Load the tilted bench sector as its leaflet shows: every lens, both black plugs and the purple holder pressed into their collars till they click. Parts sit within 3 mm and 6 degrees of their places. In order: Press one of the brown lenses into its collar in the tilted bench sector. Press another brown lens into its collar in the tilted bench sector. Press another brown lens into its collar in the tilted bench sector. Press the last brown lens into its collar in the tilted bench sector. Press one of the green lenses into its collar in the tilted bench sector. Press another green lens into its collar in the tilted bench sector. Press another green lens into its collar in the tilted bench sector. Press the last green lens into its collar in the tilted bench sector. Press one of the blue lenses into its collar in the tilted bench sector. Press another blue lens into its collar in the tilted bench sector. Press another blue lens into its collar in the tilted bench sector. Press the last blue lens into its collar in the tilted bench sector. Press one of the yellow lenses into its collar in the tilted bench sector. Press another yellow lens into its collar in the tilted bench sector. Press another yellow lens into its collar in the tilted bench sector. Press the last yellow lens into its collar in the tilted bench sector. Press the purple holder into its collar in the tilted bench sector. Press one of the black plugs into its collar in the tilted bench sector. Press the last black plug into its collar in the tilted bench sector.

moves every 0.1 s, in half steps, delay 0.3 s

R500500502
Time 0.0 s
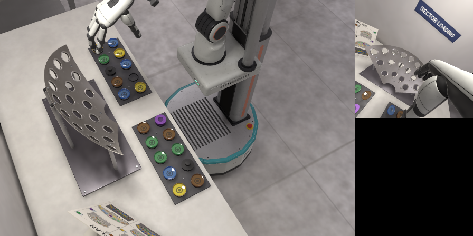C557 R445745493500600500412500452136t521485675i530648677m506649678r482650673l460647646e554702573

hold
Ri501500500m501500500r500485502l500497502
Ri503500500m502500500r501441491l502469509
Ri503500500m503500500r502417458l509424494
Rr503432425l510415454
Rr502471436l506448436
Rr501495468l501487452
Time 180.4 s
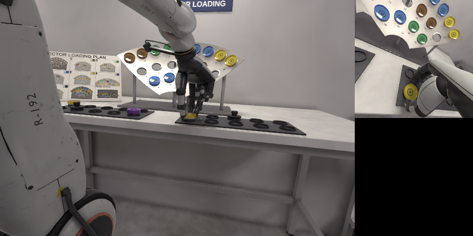C512 R514532417501600500552500585051t521529676i534601678m509601678r486557593l469555585e458469291

Rt503528494i498488497m500488496r500500496l501501496
Rt504538489i498482495m499483494r500500496
R501500498r500500496l501501496
Rt503537489i498480495m499481494r500500496l501501497
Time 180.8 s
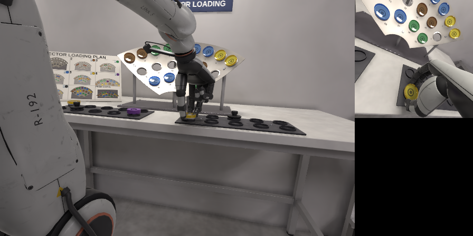C512 R514532417501600500552499585048t521530676i534600678m509600678r486557592l470555584e458469292

Rr500501496l501501497
R500496500r500501496l500501497
R497476500503498500500
R496452505505494497500r499501496l500501497
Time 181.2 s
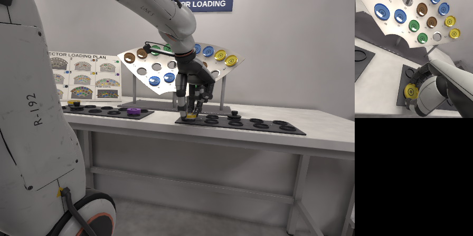C512 R514532417501600500552499585046t521532676i534599678m508599678r486557586l470557578e458469291

R492430516510486491500
R484420531516480487500r499501497l500501497
R481422542520476485500
R480430549521474484500r500502498l500501498
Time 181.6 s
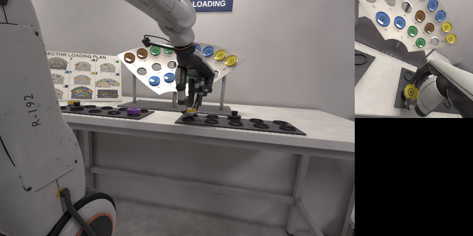C512 R513525418503600503549496587046t521532676i534599678m508599678r486558582l470558575e458469291

R479438550521474484500
R479444550523476485500
R481452551523476485500
R481456551523474485500
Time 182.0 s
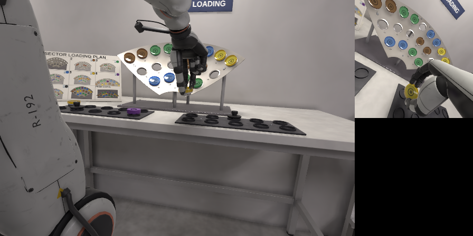C512 R509507430514597521528476593046t521532676i534599678m508599678r486560580l469560572e458469290

R481458554523474485500
R481460554523474485500
R481464554523474485500
R482466556526474485500
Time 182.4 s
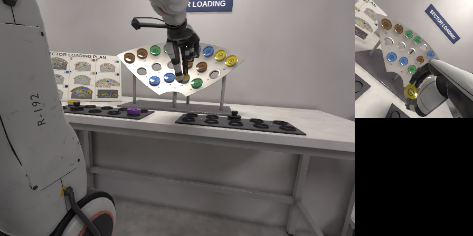C512 R505497441519591536509462592046t521532676i534599678m508599678r486560579l469560572e459469291

R484466557524474486500
R484468560523474485500
R484470562523474485500
R485472565524474486500
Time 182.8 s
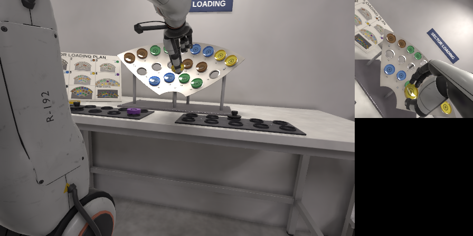C512 R501489454521582554486448584046t521532676i534599678m508599678r486560579l469560572e460468295

R484474570524474486500
R484478578524474486500
R487484585523474485500
R491494586521476487500
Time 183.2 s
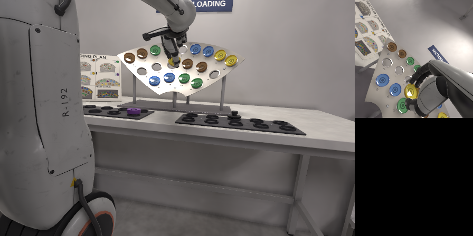C512 R496481471518568571461439569046t521532676i534599678m508599678r486560579l469560572e465468308

R495504571516482493500
R500512547511490496500
R501508521
R501504506
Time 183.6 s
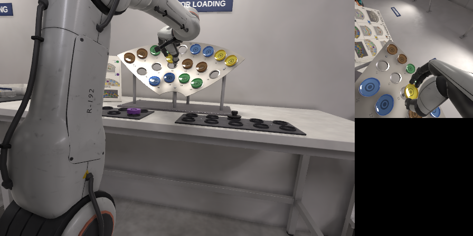C512 R493479489511557581445436553046t521532676i534599678m508599678r486560579l469560572e472470325

hold
R501498498
hold
R501502506
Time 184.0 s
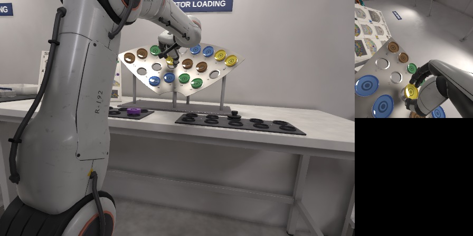C512 R493480493510555583443435550046t521532676i534599678m508599678r486560579l469560572e473471328

R501506514
R502510517
R503508515
R501506511
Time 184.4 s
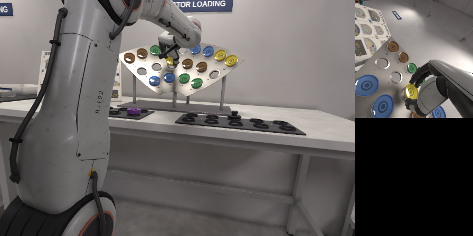C512 R493481494510555583443435550046t521532676i534599678m508599678r486560579l469560572e473471328

R501506508
R502504507
R502504507
hold
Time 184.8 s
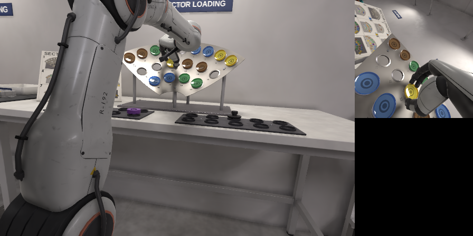C512 R494483498510555583443435550046t521532676i534599678m508599678r486560579l469560572e474472332

hold
R500502503t502520496i498490498m500491497
R500500500t500499500i500499500m500499500
Ri500501500m500501500
Rt500499500i500502500m500502500
Rt500499500i500502500m500502500
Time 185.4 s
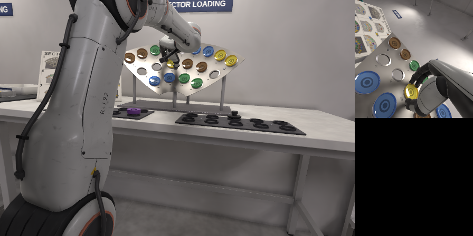C512 R494483498510554583443435550049t521530676i534599678m508599678r486560579l469560572e475472333

Rt500498500i500503500m500503500
Rt500497500i500504500m500505500r500500504l501498504
R501498496m501506501r500499505l501498505
R495488481497500500500t500494500i499507500m501511501l501496505
R485474462494500501500t500496500m501511501r500498508l500498506
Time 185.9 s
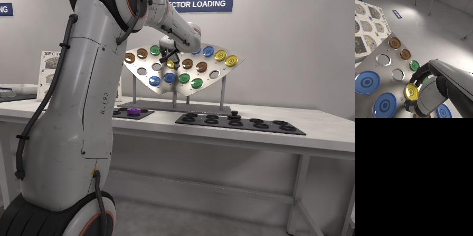C512 R494483498510554583443434550052t521528676i534602678m508601677r486560580l469560572e475472333

R458470444490498499500t500498500i500503500m500504500l500499506
R432480438483498502500m500498500r500499507l501500505
R413492446479498501500t500501500r500500503
R404502456476498501500r500500502l501500502
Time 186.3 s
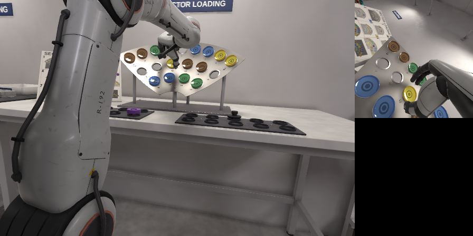C512 R490480491510557581443436552067t521523676i534609678m509612678r486558590l469556581e472470326

R400512464475496502500
R399514468473496504500
R399518471472496503500
R398522475470496501500
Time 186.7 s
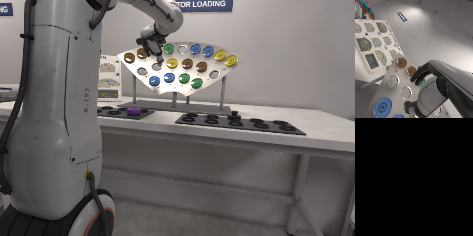C512 R469481481508570571443445561064t521524676i534609678m509609678r486557593l470556584e467468317

R400524479470496501500
R400528482471496504500
R400530482471496504500
R399532484472496503500
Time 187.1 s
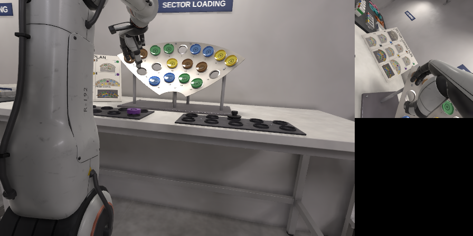C512 R446487474506584554442459570064t521524676i534609678m509609678r486557593l470556584e465468318

R401534485472496503500
R404538488472496503500
R402542489472496503500
R405544489473496504500
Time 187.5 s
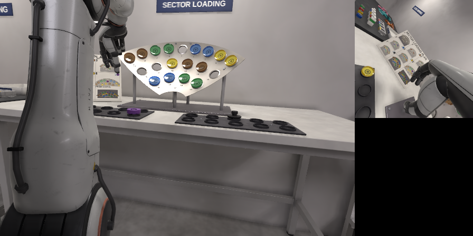C512 R427494471504593538441472576064t521524676i534609678m509609678r486557593l470556584e462469324

R407550490476496504500
R411554491477496502500
R418560492479498503500
R433562493483498504500
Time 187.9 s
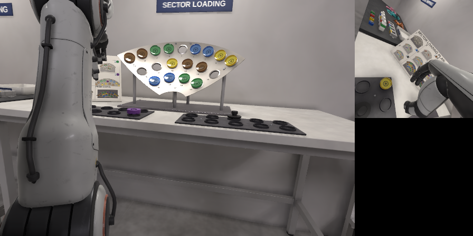C512 R405504467502598517440487579064t521524676i534609678m509609678r486557593l470556584e456473336

R457556495489498504500
R477546496493498502500
R494522498
R501504498
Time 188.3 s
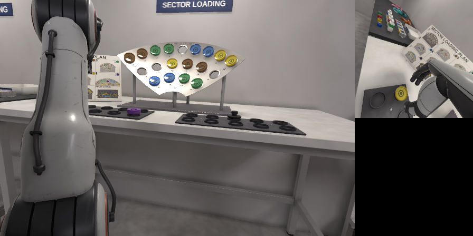C512 R388520465501600502438499579064t521524676i534609678m509609678r486557593l470556584e448480347

hold
R503498497
R503500497
R503512497
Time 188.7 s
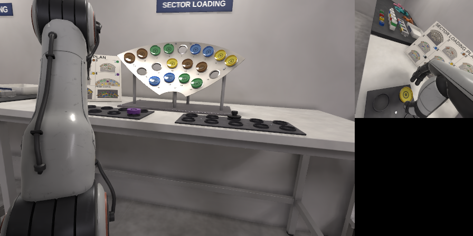C512 R386523465500600501438500578064t521524676i534609678m509609678r486557593l470556584e448480348

R501524498t500502500i500497500m500497500
R500528497t500505500i500495500m500494500
R501528496i500495500
R503524497t500504500i500495500m500494500
